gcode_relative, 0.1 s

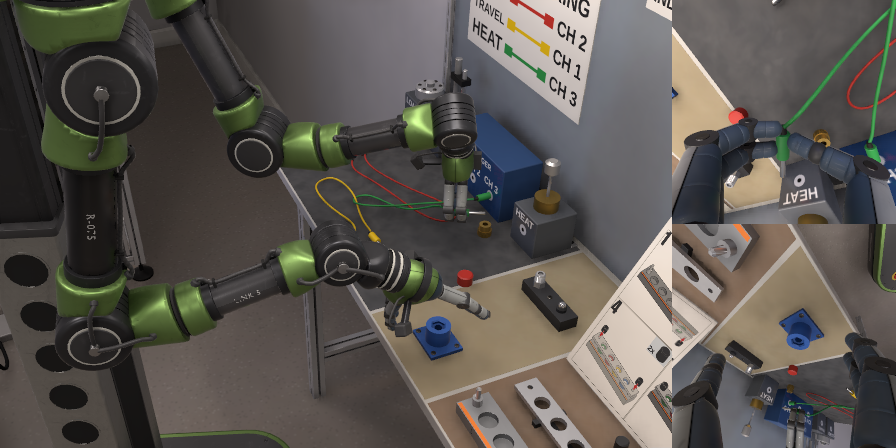R 490 -128 111, 40 30 -87, -90 31 -31, 126, tips 0 -75 146, 12 74 147, -12 74 147. L 575 163 86, 4 -11 -99, 28 96 -10, 6, tips 0 12 128, 12 -11 130, -12 -12 130. Base. Camera 314 -1042 989, 2 80 -60, 100 -4 -2

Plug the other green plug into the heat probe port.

T2 G91 G1 X6.7 Y-7.5 Z-7.3 A-1.6 B0.6 C5.5 S0.0
T2 M100 (thumb) 0.0 -1.1 -1.1
